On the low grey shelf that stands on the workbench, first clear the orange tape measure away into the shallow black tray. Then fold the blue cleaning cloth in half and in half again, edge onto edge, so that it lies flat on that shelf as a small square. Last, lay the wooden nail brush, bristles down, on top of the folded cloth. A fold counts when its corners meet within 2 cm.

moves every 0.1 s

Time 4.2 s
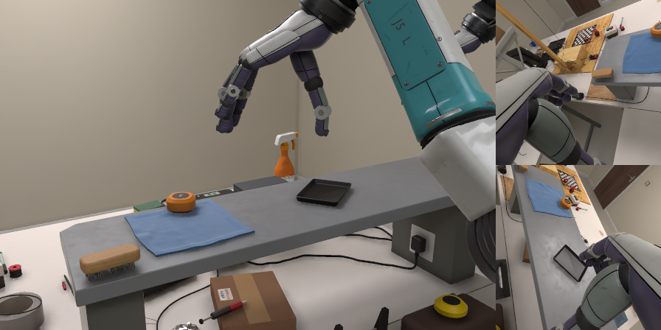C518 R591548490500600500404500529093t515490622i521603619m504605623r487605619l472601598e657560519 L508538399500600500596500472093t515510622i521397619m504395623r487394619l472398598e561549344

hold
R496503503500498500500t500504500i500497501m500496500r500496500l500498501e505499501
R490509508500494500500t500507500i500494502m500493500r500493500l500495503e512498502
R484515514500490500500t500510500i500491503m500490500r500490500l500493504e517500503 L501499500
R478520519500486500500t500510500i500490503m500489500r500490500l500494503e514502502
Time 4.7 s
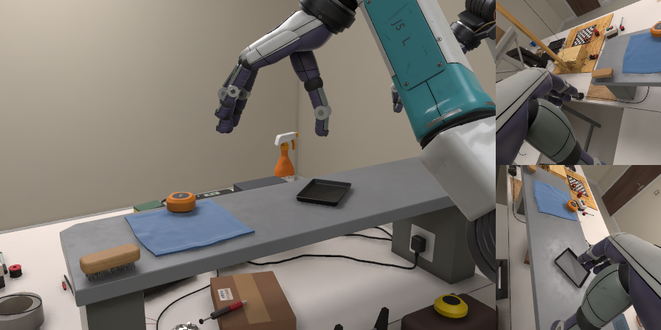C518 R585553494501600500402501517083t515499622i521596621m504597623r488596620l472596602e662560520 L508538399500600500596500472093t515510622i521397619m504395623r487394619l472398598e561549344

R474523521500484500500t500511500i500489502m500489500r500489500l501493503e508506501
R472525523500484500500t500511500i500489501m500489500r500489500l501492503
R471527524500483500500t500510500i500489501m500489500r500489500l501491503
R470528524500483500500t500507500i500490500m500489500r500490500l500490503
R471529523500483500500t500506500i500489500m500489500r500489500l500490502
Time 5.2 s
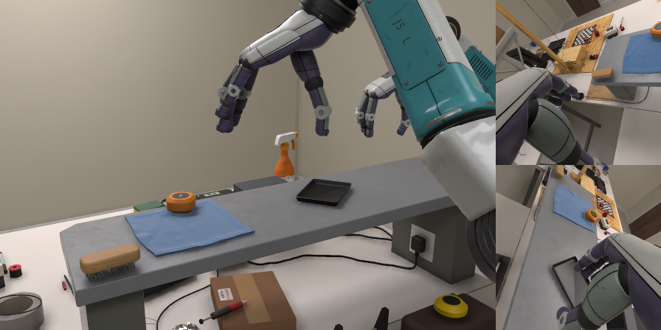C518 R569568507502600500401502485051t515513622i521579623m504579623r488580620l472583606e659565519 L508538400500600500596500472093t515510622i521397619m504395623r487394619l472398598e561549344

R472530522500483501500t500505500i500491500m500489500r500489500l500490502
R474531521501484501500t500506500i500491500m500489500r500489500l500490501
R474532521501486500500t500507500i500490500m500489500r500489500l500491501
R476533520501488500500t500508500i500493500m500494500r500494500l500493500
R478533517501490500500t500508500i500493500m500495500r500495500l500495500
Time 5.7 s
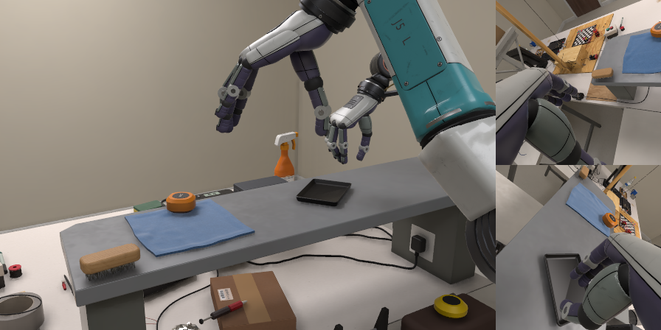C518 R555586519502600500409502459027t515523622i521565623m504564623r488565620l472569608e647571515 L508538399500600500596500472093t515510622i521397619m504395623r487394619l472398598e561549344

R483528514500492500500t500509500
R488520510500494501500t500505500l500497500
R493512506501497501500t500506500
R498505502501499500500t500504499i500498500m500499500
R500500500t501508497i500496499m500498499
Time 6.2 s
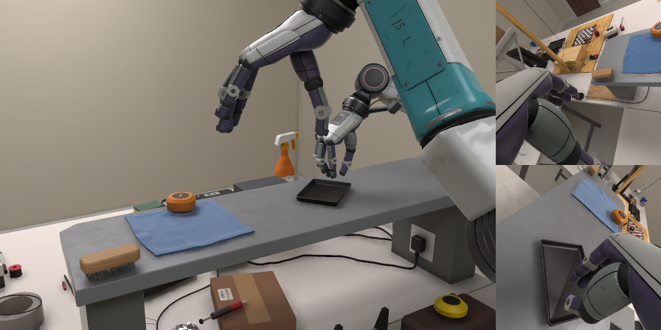C518 R550594523502600501412502452014t515532622i521561622m504562623r488563620l472565608e641573512 L508538399500600500596500472093t515510622i521397619m504395623r487394619l472398598e561549344

Rt500502500i500501500m500500499
Rm500501500
hold
Ri500501500
hold
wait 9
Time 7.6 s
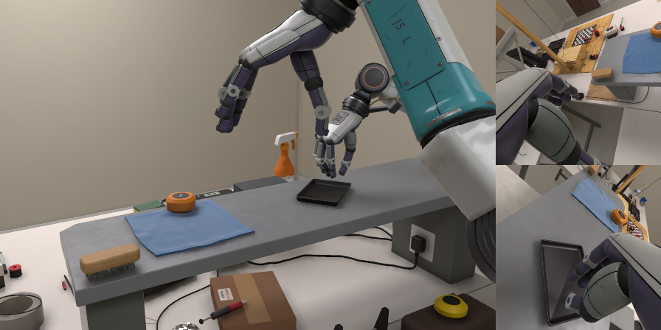C518 R550594523502600501412502452014t515533622i521562622m504562623r488563620l472565608e640573512 L508538400500600500596500472093t515510622i521397619m504395623r487394619l472398598e561549344

R499507499
R498515499
R498518500
R498517500
R499514500
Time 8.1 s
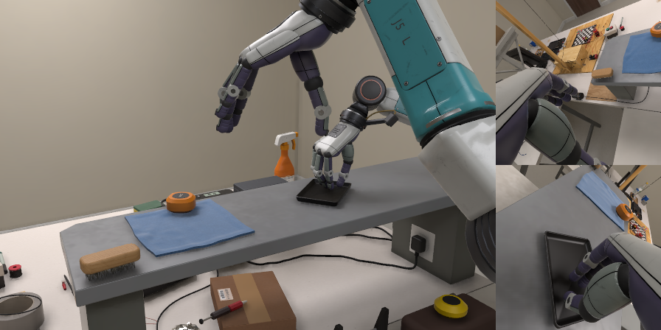C518 R549602523502600501412502452014t515533622i521562622m504562623r488563620l472565608e641576512 L508538400500600500596500472093t515510622i521397619m504395623r487394619l472398598e561549344

R500511500
R501507500
hold
R500507500
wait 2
R500504500
R501501501t499499500
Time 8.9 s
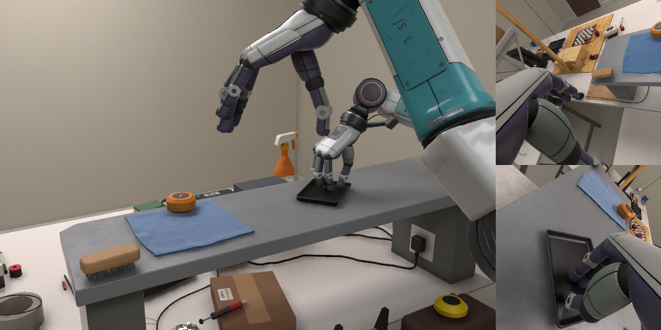C518 R549602523502600501412502452014t515533622i521562622m504562623r488563620l472565608e641577511 L508538399500600500596500472093t515510622i521397619m504395623r487394619l472398598e561549344

R506501504
R514501507
R522501511t500501499i500503500
R526501514t501506498i499500500m500499499
R529501516t502510497i500497499m500497499
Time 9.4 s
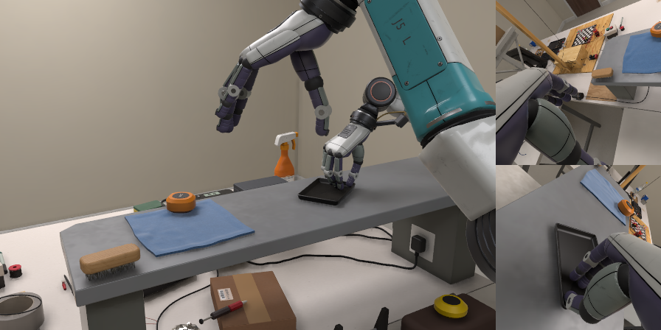C518 R557602527502600501412502452013t515535621i521564622m504562622r488563620l472565608e648577514 L508538399500600500596500471093t515510622i521397619m504395623r487394619l472398598e561549344

R530500516t502513496i500494499m500497499
R530499516t501511496i500494499m500497499
R530499516t500505498i500497500
R530500516t500499500
R528499515t499486505i500504501m500504502
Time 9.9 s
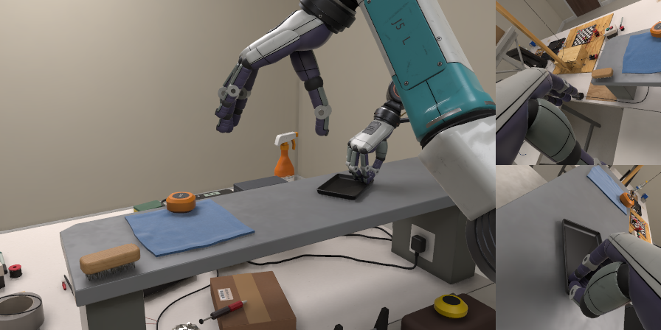C518 R573602536502600501412502452000t516546617i521558622m504558621r488563620l472565608e663575518 L508538400500600500596500471093t515510622i521397619m504395623r487394619l472398598e561549344

R523499512
R517500509t499488504
R509501505t499493502i500501500
R503499501t499494502
R501492500t499494501m500502501
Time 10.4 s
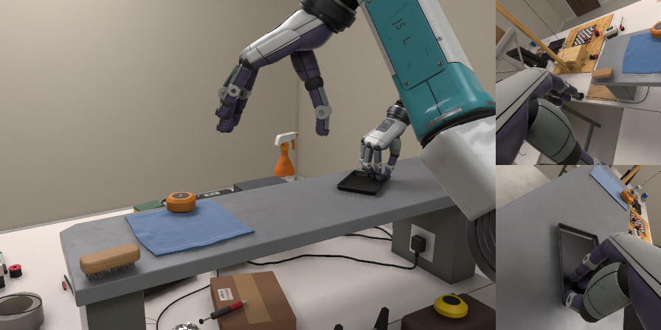C518 R581602540502600501412502452013t515533622i521562623m504561623r488563620l472565608e669574519 L508538399500600500596500472093t515510622i521397619m504395623r487394619l472398598e561549344

R501483500m500501500
R500476500t500501500
R500474499t501503499
R500478499
R500483500
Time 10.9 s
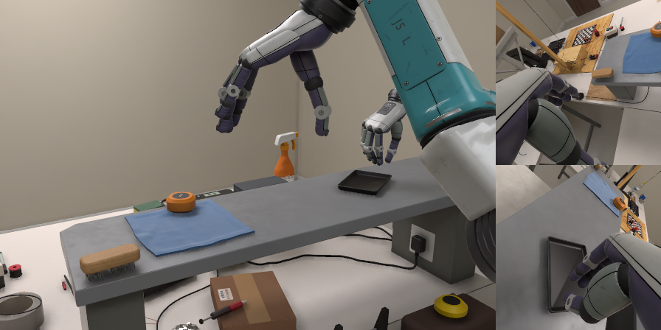C518 R581591540502600501412502452015t515532622i521562622m504562623r488563620l472565608e666571519 L508538399500600500596500472093t515510622i521397619m504395623r487394619l472398598e561549344

R500491500
hold
hold
R501499500
R499499499
R491499495502500502500
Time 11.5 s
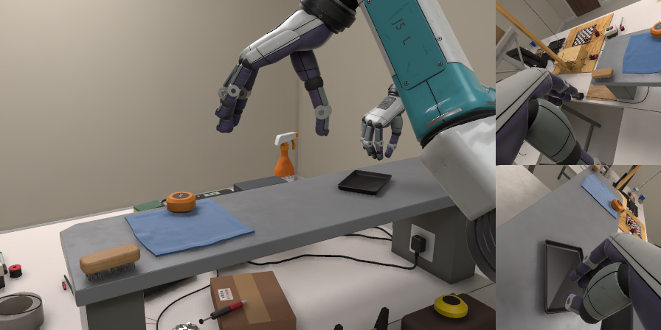C518 R580589540501600501412502452014t515533622i521562622m504562623r488563620l472565608e665570519 L508538400500600500596500472093t515510622i521397619m504395623r487394619l472398598e561549344

R481500491505500503500
R471501486507500503500
R462500482508501505500
R457501479509501506500
R456500479511500506500
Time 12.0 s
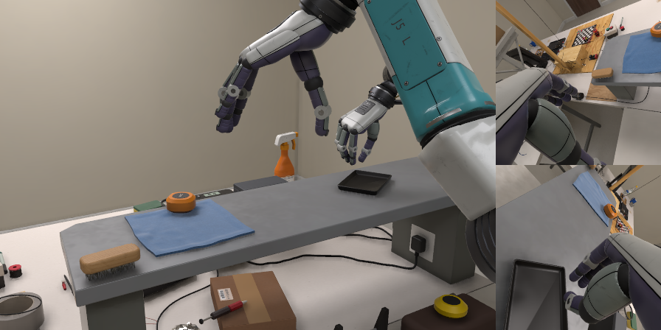C518 R561589531493599516412501453014t515533622i521562622m504562623r488563620l472565608e656573517 L508538400500600500596500472093t515510622i521397619m504395623r487394619l472398598e561549344

R455501479511500506500
R454500478510501506500e472503490
R454501478510501506500e472502489
R455501478511500507500
R455501478511500507500
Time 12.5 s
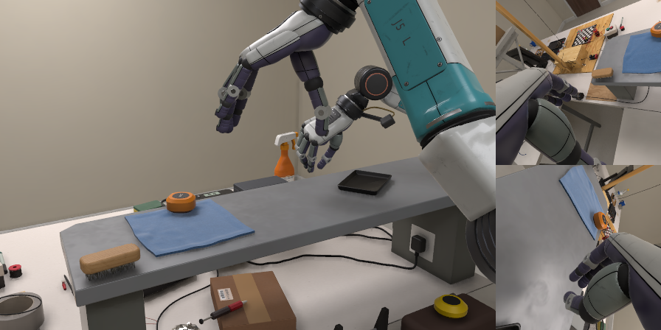C518 R535590520483592535411501454014t515533622i521562622m504562623r488563620l472565608e639575511 L508538399500600500596500472093t515510622i521397619m504395623r487394619l472398598e561549344

R454501479511501507500
R454502479511501506500
R455501479510500506500
R455501479510500506500
R454502479511500507500
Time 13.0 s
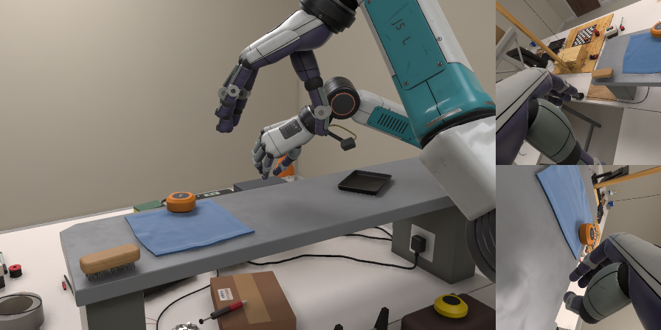C518 R509590509473581552411500455014t515533622i521562622m504562623r488563620l472565608e621575500 L508538400500600500596500472093t515510622i521397619m504395623r487394619l472398598e561549344

R454503479511501507500
R456502479510501506500
R461502481509500505500
R467501485508500505500
R475501490507500504500
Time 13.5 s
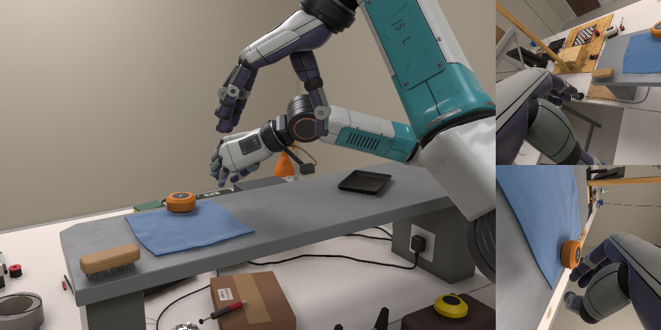C518 R487590500466569565411498455014t515533622i521562622m504562623r488563620l472565608e605572483 L508538399500600500596500472093t515510622i521397619m504395623r487394619l472398598e561549344

R484501493505500503500
R492501497
hold
hold
hold
hold
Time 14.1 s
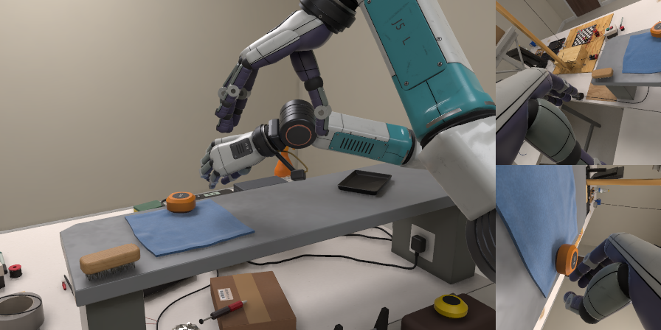C518 R484591499465566567411498455014t515533622i521562622m504562623r488563620l472565608e602571478 L508538399500600500596500472093t515510622i521397619m504395623r487394619l472398598e561549344

hold
R496509500
R492518500
R490521500
R491519499
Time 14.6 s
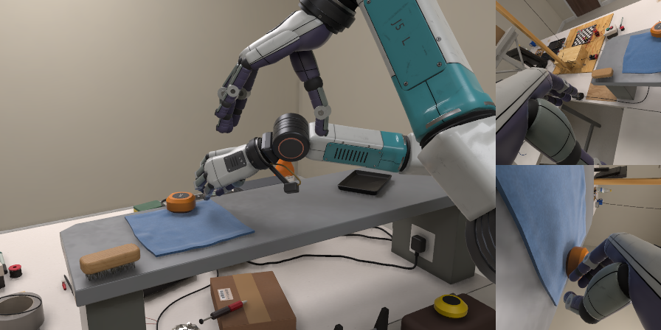C518 R480598499465566567411498455014t515533622i521562622m504562623r488563620l472565608e599571473 L508538399500600500596500472093t515510622i521397619m504395623r487394619l472398598e561549344

R495516499
R499513500
R500507500
hold
R501501501t500503499i500501500m500499500r500497500l500497500
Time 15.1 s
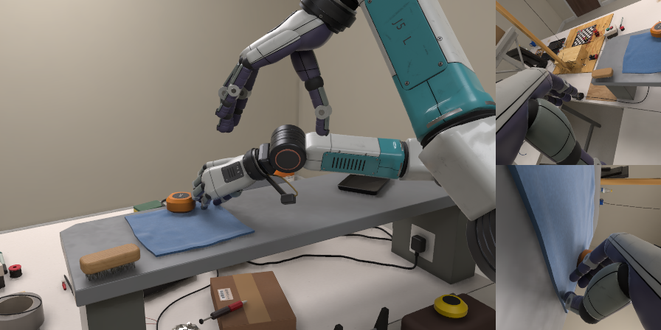C518 R479602498465566567411498455014t515533622i521562622m504562623r488563620l472565608e598572470 L508538399500600500596500472093t515510622i521397619m504395623r487394619l472398598e561549344

Rt501508498i500499500m500498499r500496500l500495500
Rt501512496i500496499m500497499
R501502501t501509497r500498500
R501503501t500504499r500498500l500499500
R505503503t499490503i501503501m500502501r500504500l500504500
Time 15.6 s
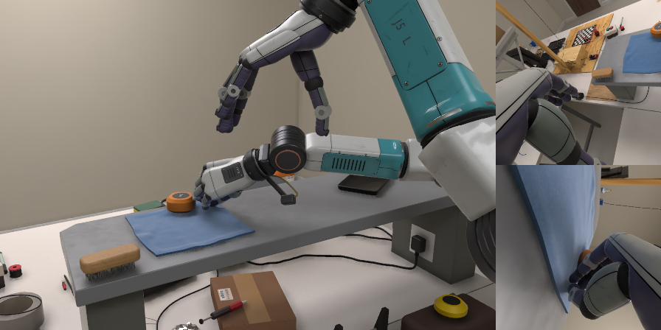C518 R480603498465566566411498455001t516543619i520559622m504560622r488558620l472560608e598572470 L508538399500600500596500472093t515510622i521397619m504395623r487394619l472398598e561549344

R511503505i501504501
R518503508t499491503i501504501
R522503510
R524503511e522512528
R525503511i501498500e523510527
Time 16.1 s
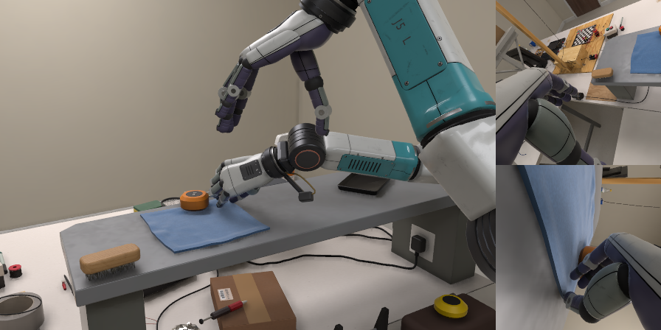C518 R490602502464566567411497455016t515533622i521565623m504562623r488563620l472564608e607579483 L508538399500600500596500471093t515510622i521397619m504395623r487394619l472398598e561549344

R526503511i501497500
R525503510
R521503509i500496499
R516503507
R509504505
